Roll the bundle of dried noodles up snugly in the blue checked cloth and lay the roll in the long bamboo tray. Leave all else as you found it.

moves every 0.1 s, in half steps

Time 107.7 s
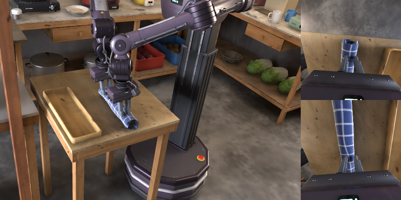C533 R472684541512599507415514448018e450582600 L494684505512599507416514448018e550580517

R485504491 L489502492
R487504494 L489504494
R487502494 L489502492
R489502494 L491502494
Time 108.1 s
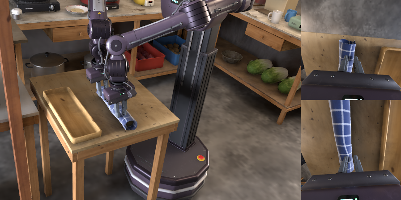C533 R468685539512599508416514448018e451582599 L491684503512599507416514448018e546582521

R491502494 L493502495
R492502497 L494500497
R494500497 L496500497
hold
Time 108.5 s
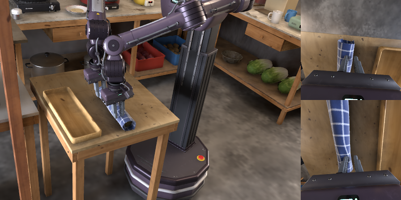C533 R467685538512599508416514448018e452583598 L489685502512599507416514448018e543584524

R502500500 L504502503
L506500503
hold
hold
hold
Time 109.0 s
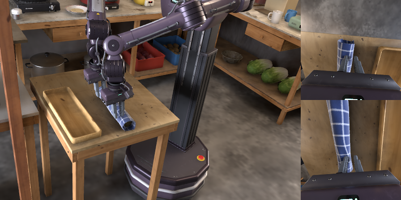C533 R467685538512599507415514448018e452583598 L489684502512599507416514448018e543584524

R504492503497500504500
R506484503497500506500
R506480503497500506500
R506482503495500505500
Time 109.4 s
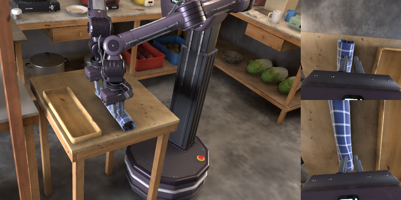C533 R467682538509599506415511448018e450581600 L489685502512599507416514448018e543584524

R504488503
R502494502500500502500
hold
hold
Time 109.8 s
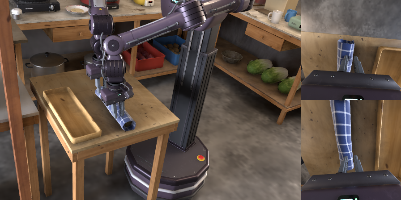C533 R467681538507600504415508448018e450580601 L489685502512599507416514448018e543584524

R506500503500500502540
R511500506497500506540
R517498509495500507540
R519498509494500509540
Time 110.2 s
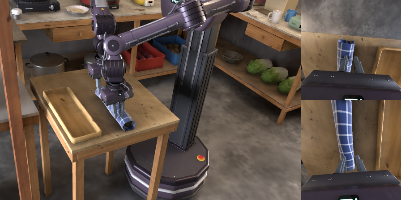C533 R469681539504600502415505448037e449580602 L489685502512599507416514448018e543584524

R519500507494498513540
R517502505491498515500
R514508502491500515500
R510518502491502515500
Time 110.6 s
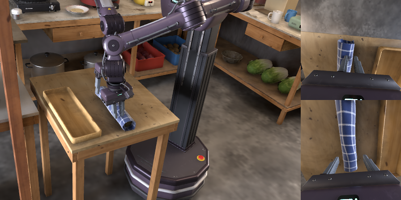C533 R472682540494600496415493447077e449580602 L489685502512599507416514448018e543584524

R509524497491500515500
R507526495492500511500
R505522497495500507500
R501518496497500506500
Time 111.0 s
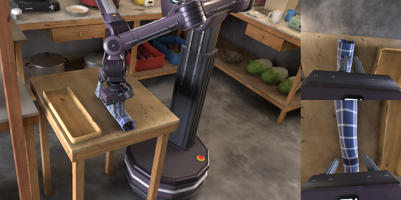C533 R473688539485599491416483448077e450583601 L489685502512599507416514448018e543584524

R501512494
R503508496500500502500
hold
hold
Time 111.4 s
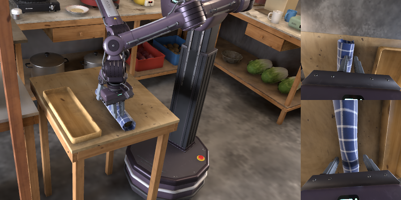C533 R473690538484598490416481449077e451585599 L489685502512599507416514448018e543584524

hold
R502500498 L506492501
R505500495 L506482501499500504500
R507500493 L507470497497500506500
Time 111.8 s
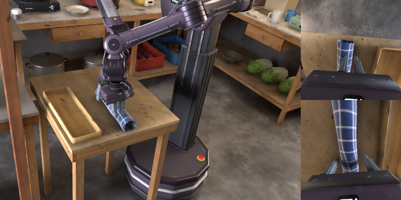C533 R473690538484598490416481449077e452585599 L489683502511599507416513448018e545582522

R512500492498500500500 L514464492497500506500
R514502488 L522462490497500508500
R513502486 L531462485497500508500
R513500484 L540464479497500508500
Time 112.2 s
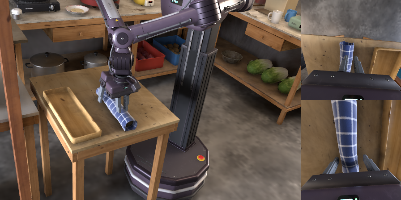C533 R476691535484598490416481449077e453586597 L493675499506600504415507448018e555575513

R515500484e518500479 L549468476497500508500
R513502486 L553470477495500507500
R511500486 L555472477495500505500
R511500486 L550476478497500506500
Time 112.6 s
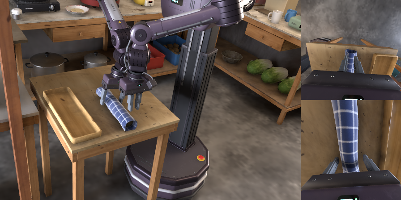C533 R478691531484598490416481449077e456586594 L504669494501600500415501448018e570569504

R511502486 L548478480497500506500
R511502486 L550478482497500506500
R511500486 L552478483497500506500
R511498486 L553480485497500504500
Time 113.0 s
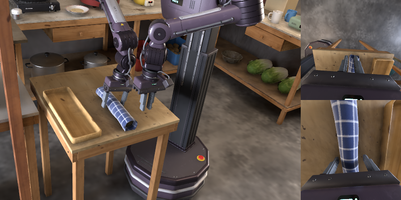C533 R480692528484598490416481449077e459587591 L513665489497600498415496448018e585566500

R511498486 L553482487497500504500e554486493
R508498487 L547486488497500504500
R506498489 L538488492497500504500
R505498493 L529492497
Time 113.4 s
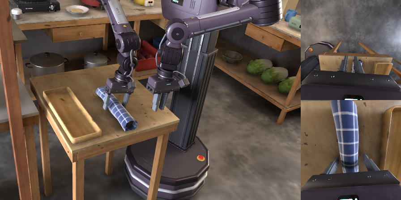C533 R482692524484598490416481449077e462588588 L525661486493600496415492448018e597563499

R503498496 L523494498
L512496500500500500500
hold
R500500502
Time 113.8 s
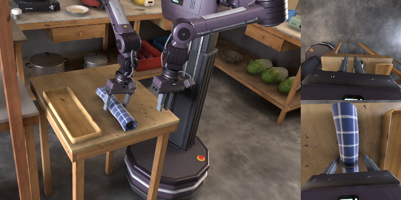C533 R483692523484598490416481449077e463588588 L528661485492600496415491448018e601563499

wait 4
R499498504
hold
hold
hold
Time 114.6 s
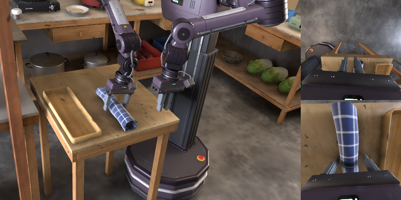C533 R483692523484598490416481449077e463588588 L527661485493600496415492448018e601563499

R499498504500498500494
hold
R500498502
hold
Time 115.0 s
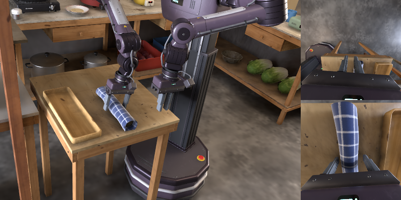C533 R483692523484598490417481448077e463588588 L527661485493600496415492448018e601563499

hold
R501498504500502500494
hold
R500498502500500500494
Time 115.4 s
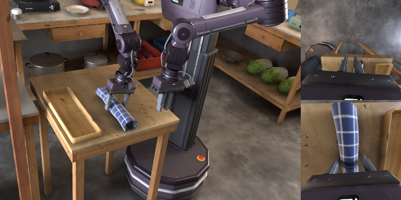C533 R483692523484598490416481449059e463588588 L527661485493600496415492448018e601563499

hold
R500498502500500500494
hold
R499498504498500500494
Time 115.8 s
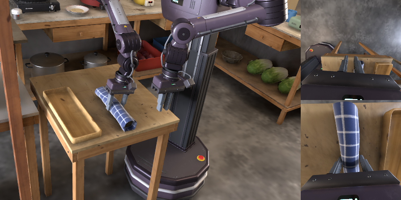C533 R483692523484598490416481449048e463588587 L527661485493600496415492448018e601563499

hold
R500498502500500500494
hold
hold
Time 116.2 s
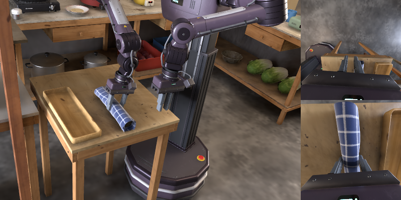C533 R483692523484598490416481449048e463588588 L527661485493600496415492448018e601563499

hold
hold
hold
R497492504e496504501 Le498510500
R495482503
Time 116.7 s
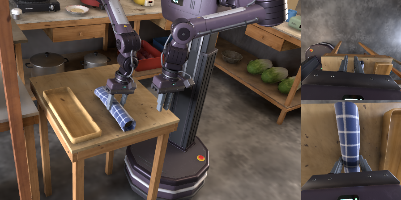C533 R483691523484598490416481448048e463588588 L527661485493600496415491448018e601564499

R494470501
R490462500
R484460499
R476460496500498502500
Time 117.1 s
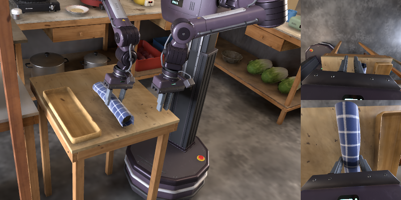C533 R480684523484598490416481449048e460585589 L527661485493600496415491448018e601564499

R467464494
R461470493
R453476490
R449480489498498500500
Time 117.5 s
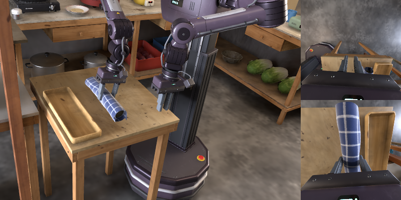C533 R473679521484598490417481448048e458581591 L527661485493600496415492448018e601564499

R449486489
R451492489
R451496489
R449496489
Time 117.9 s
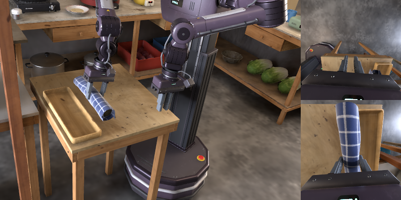C533 R461677517484598489417481447048e457580592 L527661485493600496415492448018e601564499

R449496489
R451496489
R453496490
R453498490
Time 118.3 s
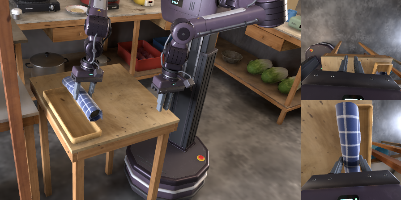C533 R449677514484598489417481447048e458581591 L527661485493600496415492448018e601564499

R455504488
R458510487
R466514488
R473514489500500502500
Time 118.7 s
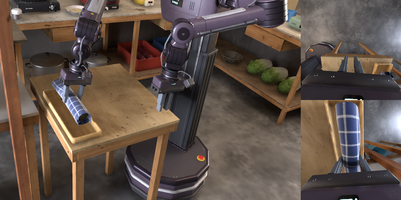C533 R441679511484598489417481447048e462584587 L527661485493600496415492448018e601564499

R481514495
R488508498
R495502503
R499496504
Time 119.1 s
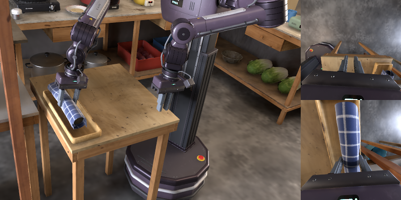C533 R437682509483598489418480447048e467587584 L527661485493600496415492448018e601564499

hold
hold
hold
hold
R503496509
